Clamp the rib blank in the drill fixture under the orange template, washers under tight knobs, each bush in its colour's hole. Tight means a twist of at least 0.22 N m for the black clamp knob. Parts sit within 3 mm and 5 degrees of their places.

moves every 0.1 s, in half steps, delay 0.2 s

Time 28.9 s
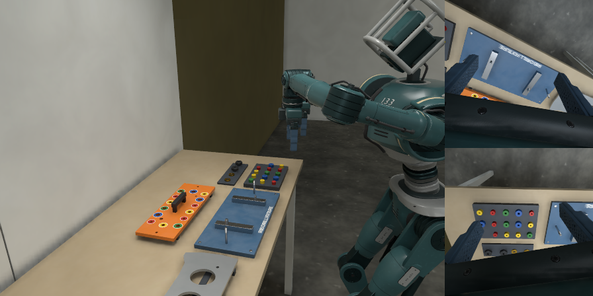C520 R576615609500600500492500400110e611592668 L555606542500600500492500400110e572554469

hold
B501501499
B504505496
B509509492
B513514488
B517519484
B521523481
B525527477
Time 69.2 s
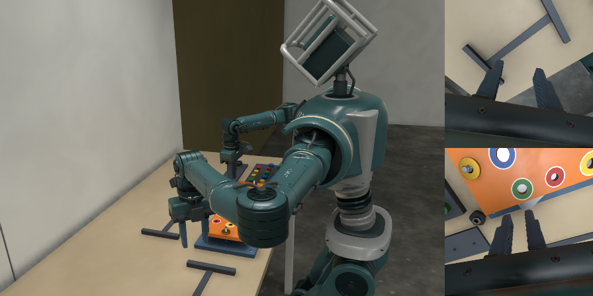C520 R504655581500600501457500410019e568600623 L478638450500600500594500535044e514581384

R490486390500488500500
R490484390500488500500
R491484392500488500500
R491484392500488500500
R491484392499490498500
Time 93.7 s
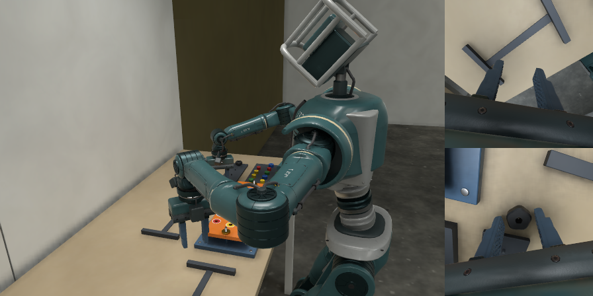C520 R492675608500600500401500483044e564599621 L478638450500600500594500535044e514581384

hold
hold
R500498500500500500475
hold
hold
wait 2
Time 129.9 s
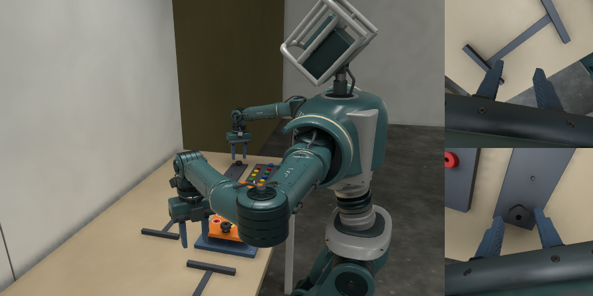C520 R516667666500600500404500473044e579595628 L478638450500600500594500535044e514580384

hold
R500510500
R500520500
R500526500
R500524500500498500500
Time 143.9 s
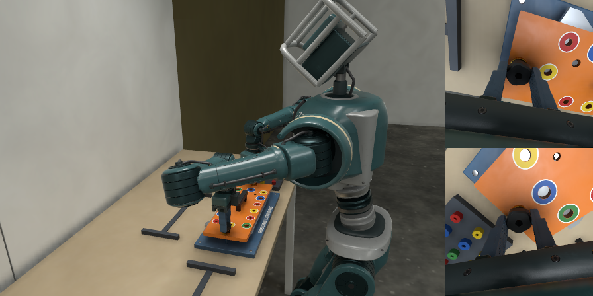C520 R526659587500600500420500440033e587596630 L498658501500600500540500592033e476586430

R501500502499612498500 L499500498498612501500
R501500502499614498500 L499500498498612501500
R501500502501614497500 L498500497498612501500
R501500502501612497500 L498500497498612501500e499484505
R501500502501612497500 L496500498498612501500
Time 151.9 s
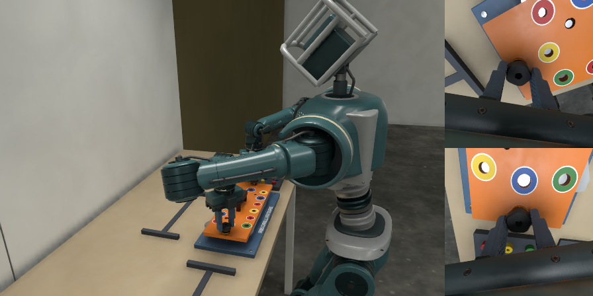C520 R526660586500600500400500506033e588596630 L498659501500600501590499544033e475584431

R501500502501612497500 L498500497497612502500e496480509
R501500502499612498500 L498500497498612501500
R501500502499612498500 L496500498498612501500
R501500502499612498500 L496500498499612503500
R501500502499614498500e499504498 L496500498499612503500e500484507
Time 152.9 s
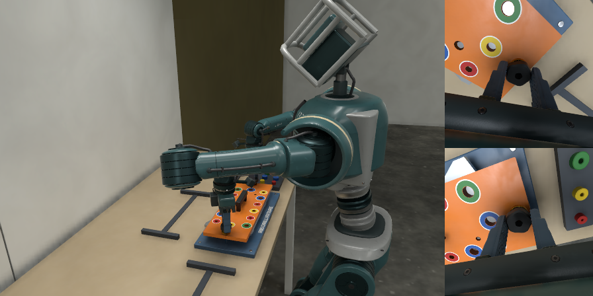C520 R526660587500600501548499588033e588602629 L499659500501600500501500400033e474578433

R500500500499614498500 L494500501499612503500
R500500500499614498500 L495500503501612502500e500484507
R500500500499612498500 L495500503501612502500
R500500500499612498500 L495500503501614502500
R498500501499612498500 L496500505501612502500
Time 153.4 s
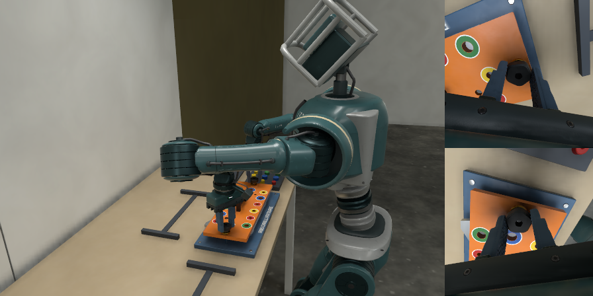C520 R526660587500600500600500505033e589605628 L498659500501600500416501446033e474574435

R498500501500588500500 L496500505501588502500e500486507
R498500501500546500500 L498500504501546502500
hold
hold
hold
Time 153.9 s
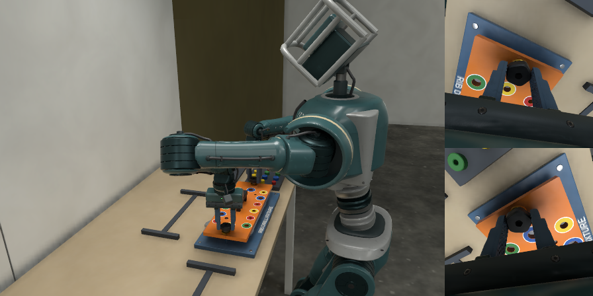C520 R526660586500600501579500439033e590608627 L498659500500600500401500514033e474571436

R498500501498498501514 L499500505501500502514
R498500501498498501511 L499500505501500502511
hold
hold
hold
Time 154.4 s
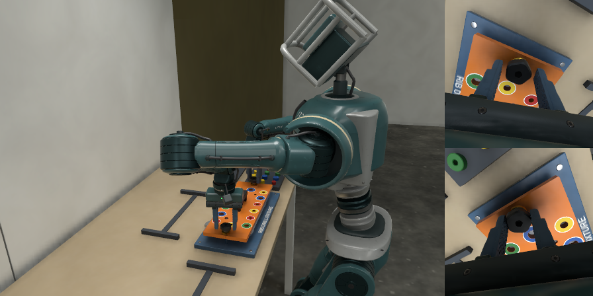C520 R526660586500600500579500439033e590608627 L498659500500600500401500514044e474571437

R500500500499500498500
R500500500500476500500 L500500500500476500500
R500500500500432500500e499486505 L499500498500432500500
R502500499500400500500 L499500498502400499500
R502500499500390500500 L500500500502390499500
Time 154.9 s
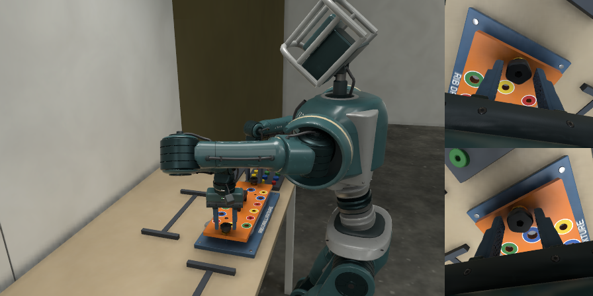C520 R526660587500600500586500449044e590608627 L498659500500600500400500502044e474572436

R502500499500388500500 L500500500500388500500
R500500500501388502500 L498500501500388500500e500508496
R500500500501388502500 L500502500500388500500
R500500500500388500500 L500500500501388502500
R500500500500388500500e496484505 L500500500501388502500
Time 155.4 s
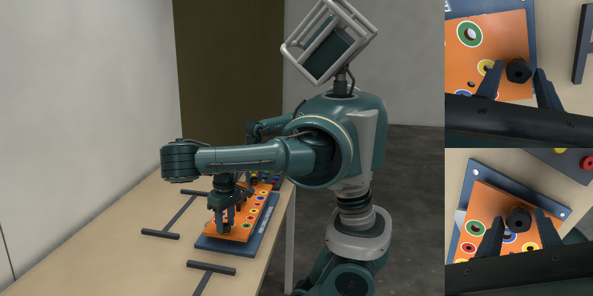C520 R526660587500600500590500544044e589604628 L498659500500600500444500417044e474575435

R498500501500388500500 L500500500502388499500
R500500500500388500500 L500500500502388499500e501510495
R500500500498388501500 L502500499500386500500
R500500500498388501500 L500500500500388500500
R500500500500388500500 L500500500500388500500
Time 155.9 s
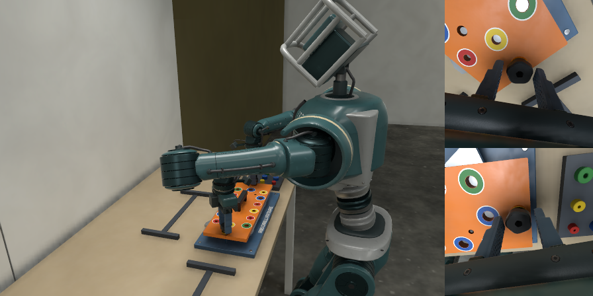C520 R526660587500600500510500600044e588601629 L498659500500600500540500408044e474579433

R500500500501388502500 L499500498501388502500e501510495
R500500500500388500500 L499500498501388502500
R500500500500388500500e498484504 L500500500500388500500
R500500500500388500500 L501502502502388499500
R500500500498388501500 L500500500501388502500
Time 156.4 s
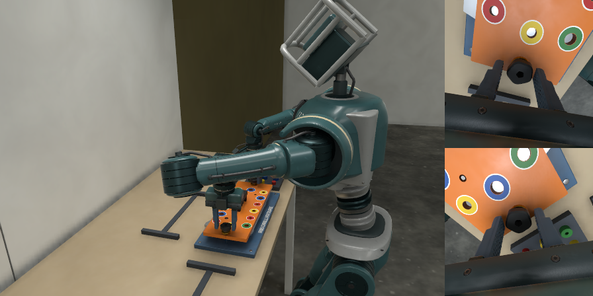C520 R526660587500600500421500561044e588599629 L498659500500600500599500485044e475582432

R502500499498388501500 L502500499501388502500e501512495
R500498500500388500500 L500500500500388500500
R500500500500388500500 L500500500500388500500
R500500500500388500500 L499500498500388500500e502512496
R500500500499388503500 L500500500501388502500
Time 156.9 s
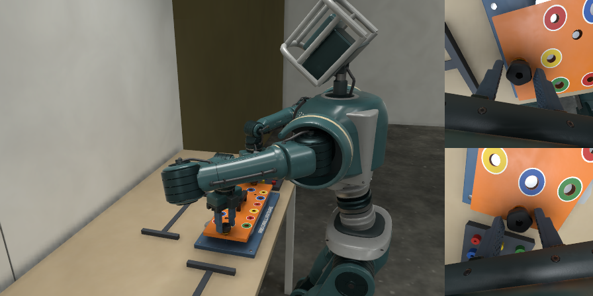C520 R526660587500600500406500466044e587596630 L498659500500600500565500576044e475586431

R500500500500388500500 L500500500501388502500
R500500500500388500500e495486503 L500500500500388500500e502512496
R500500500500388500500 L500502500502388499500
R500500500500388500500 L500500500500388500500
R500500500500412500500 L502500499500412500500
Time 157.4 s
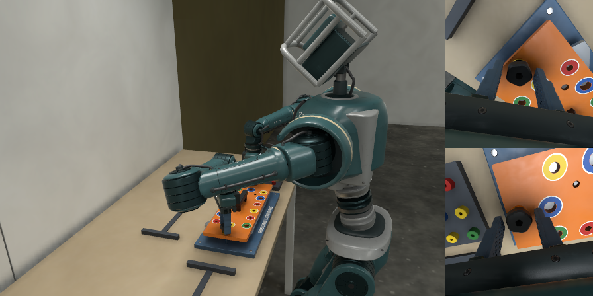C520 R526660587500600500479500402044e587594630 L498659500500600500470500596044e476589429

R500500500500454500500 L500500500500454500500
hold
hold
hold
R500500500500502500475 L498500501500500500474
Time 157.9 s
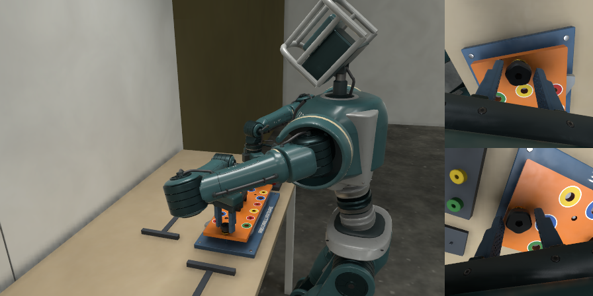C520 R526660587501600500529500404044e586593631 L498659500500600500428500569044e477592429

hold
hold
hold
hold
hold
hold
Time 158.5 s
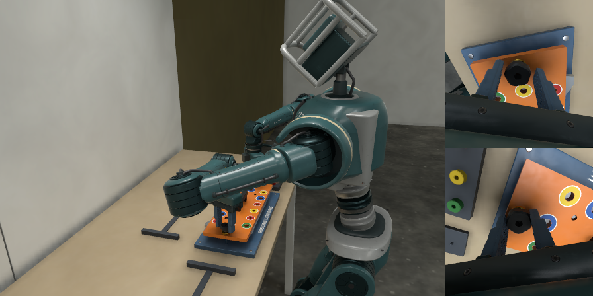C520 R526660587501600500528500404032e586593631 L498659500500600500428500569044e477592429

hold
R500500500500524500500 L501500502501524502500e498490504
R500500500500566500500 L501500502501568502500
R500500500500598500500 L501500502500600500500
R498500501500610500500 L501500502500612500500
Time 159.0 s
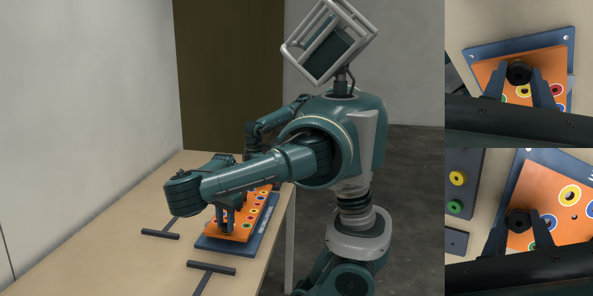C520 R526660587501600500523500403032e586593631 L498659500500600500432500573033e476591429

R498500501500612500500 L500500500500612500500e497480502
R498500501500614500500 L500500500499612498500
R499500503500614500500 L502500499499612498500
R499500503502612499500e500502500 L502500499499612498500
R499500503501612497500 L501500497497612499500
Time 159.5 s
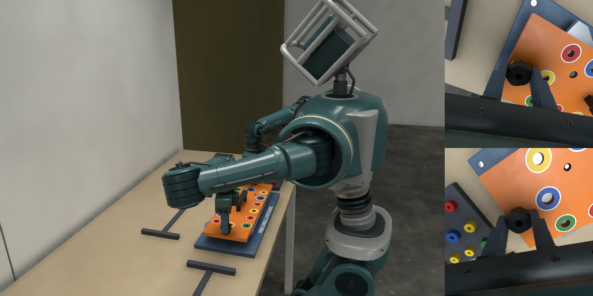C520 R526660586500600500434500425032e587595630 L498659500500600500521500598033e476587430

R499500503499612498500 L501500497497612499500e497484502
R499500503500614500500 L501500497497612499500
R501500502502614499500 L500500496498612501500
R501500502501612497500 L498500497498612501500e498482504
R501500502501612497500 L498500497498612501500
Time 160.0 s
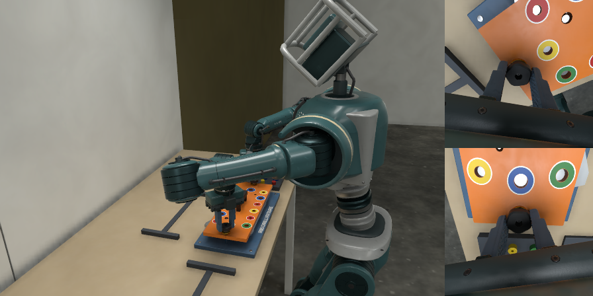C520 R526660586500600499401500516032e588597630 L498659501500600501594500535033e475584431

R501500502501612497500 L498500497498612501500
R501500502499612498500 L495500496498612501500e499484505
R501500502499612498500 L495500496497612502500
R501500502499614498500 L494500497497612502500
R501500502499614498500 L495500499498612501500
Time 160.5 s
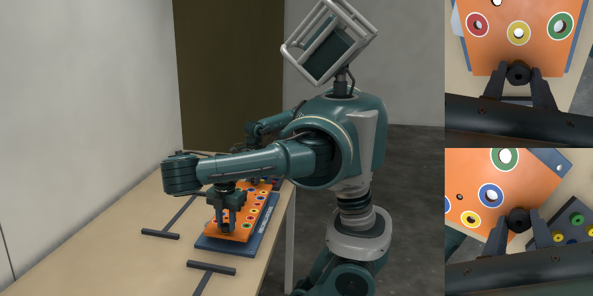C520 R526660586500600500461500592032e588600629 L499659501501600501579500439033e475581432

R501500502499612498500 L495500499498612501500e499484505
R501500502499612498500 L493500500499612503500
R501500502499612498500 L493500500499612503500
R500500500500612500500e502506499 L494500501499612503500e499482510
R500500500502612499500 L494500501499612503500
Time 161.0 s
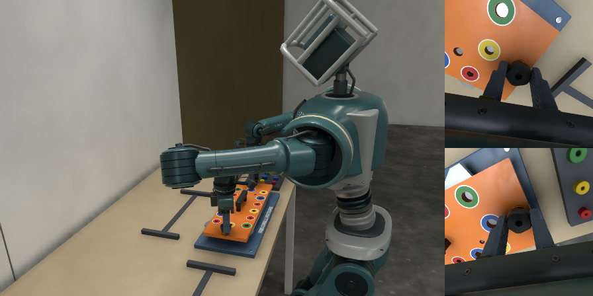C520 R526660587500600500557500582032e589603628 L499659500501600500491501400033e474577433

R500500500499612498500 L495500503499612503500
R500500500499612498500 L495500503499612503500
R500500500499614498500 L495500503499612503500e499482514
R498500501499614498500 L496500505499612503500
R498500501499588498500 L496500505501588502500
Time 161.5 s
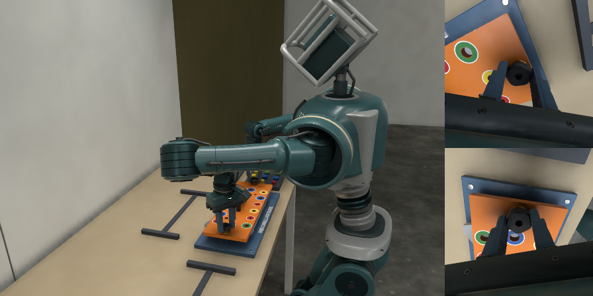C520 R526660587500600500600500495031e590605628 L498659500501600500411501455033e474574435

R498500501500544500500 L496500505501546502500
R498500501500512500500
hold
hold
R498500501500500500514 L499500505501498502515
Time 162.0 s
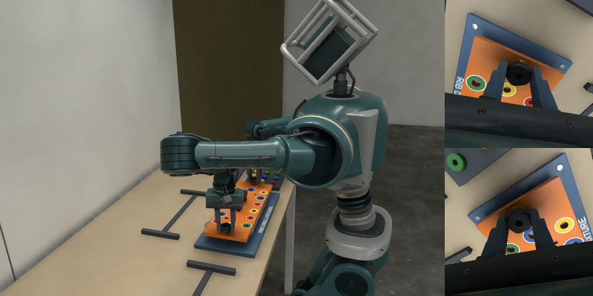C520 R526660586500600500579500439031e590608627 L498659500501600500401501514033e474572436

R498500501500500500512 L499500505501498502511
hold
R502500499
R502500499500476500500 L499500498500476500500
R500500500500434500500 L500500500500436500500
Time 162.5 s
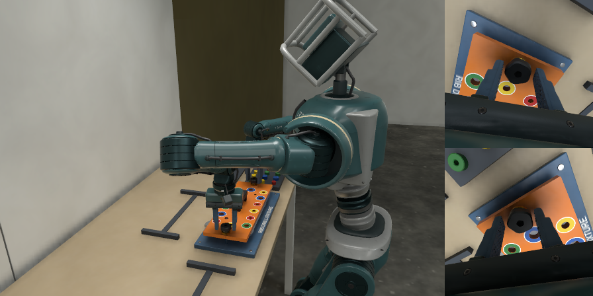C520 R526660587500600500579500439043e590608627 L498659500500600500401500513044e474572437

R500500500500402500500 L500500500500404500500
R500500500500390500500 L500500500501392502500e500508496
R500500500500388500500e497482506 L499500498501390502500
R500500500500390500500 L500500500502392499500
R501500502500390500500 L500500500502392499500
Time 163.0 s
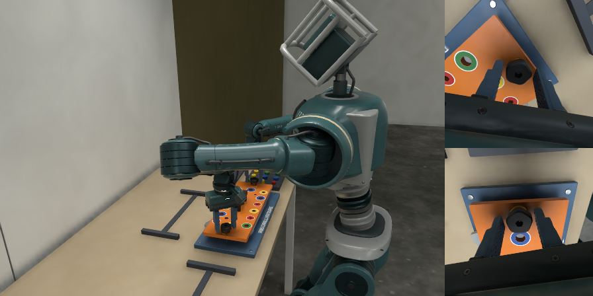C520 R526660587500600500600500495043e589606628 L498659500500600500410500456044e474574436

R503500501500390500500 L500500500500390500500
R500500500498388501500 L500500500500390500500e501510497
R500500500498388501500 L500500500500390500500
R498500501501390502500e498484504 L500500500501392502500
R500500500501390502500 L500500500501392502500
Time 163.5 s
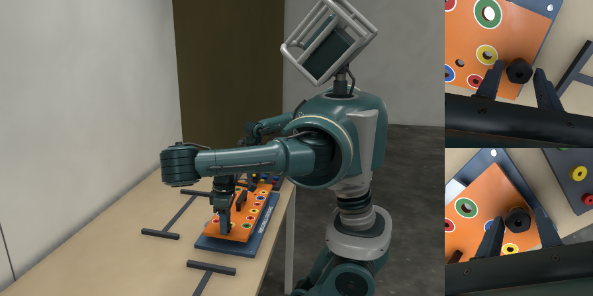C520 R526660587500600500558500581043e589603629 L498659500500600500487500401044e474577434

R499500498500388500500 L500500500502390499500
R502500499500388500500 L500500500502390499500
R500500500500388500500 L499500498500392500500e501510495
R500500500500390500500 L500500500501392502500
R500500500498390501500 L500500500501414502500
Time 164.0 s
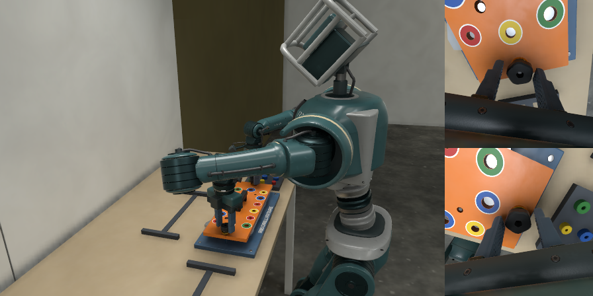C520 R526660587500600500463500593043e588600629 L498659500500600500575500434044e475581432

R500500500498390501500 L502500499500456500500
R500500500500388500500e498486504 L500500500
R500500500500388500500
R500500500500390500500
R500500500500390500500 L500500500500500500500
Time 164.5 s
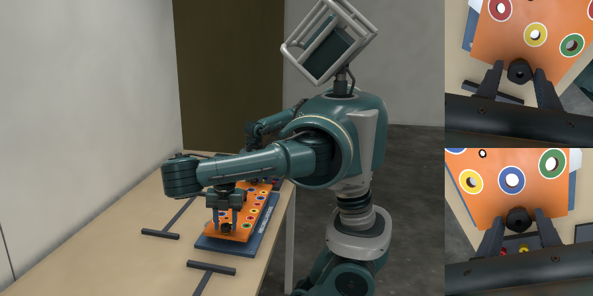C520 R526660587500600500402500519043e588597630 L498659500500600500599500487044e475583432

R500500500500412500500
R500500500500454500500
hold
R500500500
hold
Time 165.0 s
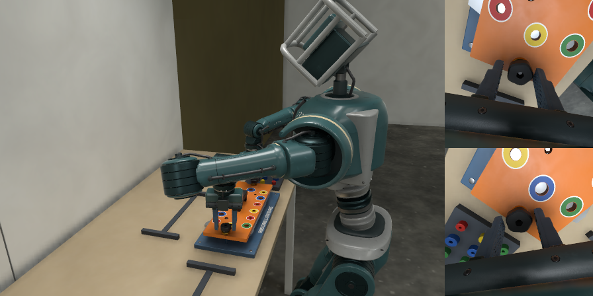C520 R526660587501600500418501443043e587596630 L498659500500600500599500487044e475583432

R500500500500502500460 L500500500500500500460
R500500500500500500460 L500500500500500500460
R500500500500500500461 L500500500500500500460
L500500500500500500464
hold
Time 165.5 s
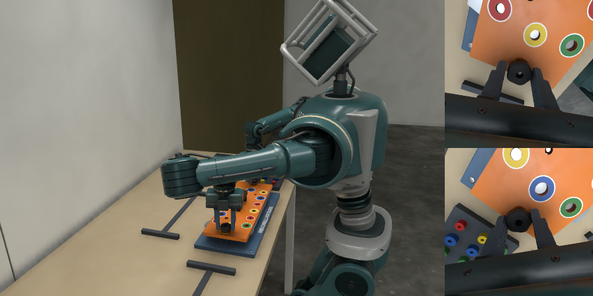C520 R526660587500600500418500443034e587596630 L498659500500600500599500487034e475583432

hold
R500500500500522500500
R500500500500562500500
R500500500500592500500e503502501
R500500500500604500500
R500500500500604500500
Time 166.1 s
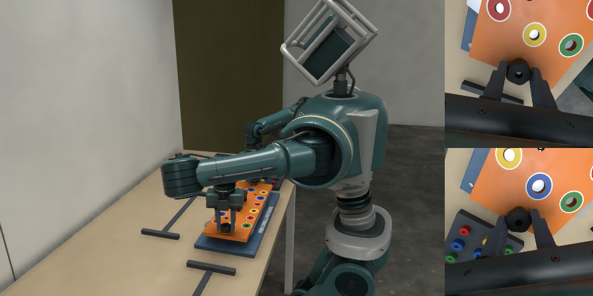C520 R526660587500600500408500460033e587596630 L498659500500600500599500487033e475583432

R500500500500604500500
R500500500500604500500 L498500501500522500500
R500500500499604498500 L498500501500562500500e499488505
R500500500499604498500 L498500501500594500500
R500500500499604498500 L498500501500606500500
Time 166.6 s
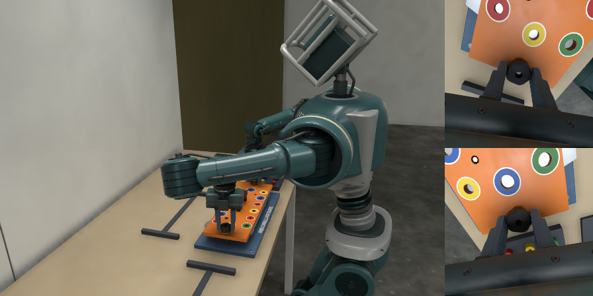C520 R526660587500600500413500550033e588598630 L498659500500600500598500482033e475583432

R498500501499604498500 L498500501500606500500
R498500501499604498500e499508498 L498500501500606500500e500484507
R498500501499604498500 L498500501498604501500
R498500501499604498500 L498500501498604501500
R498500501499598498500 L498500501498598501500
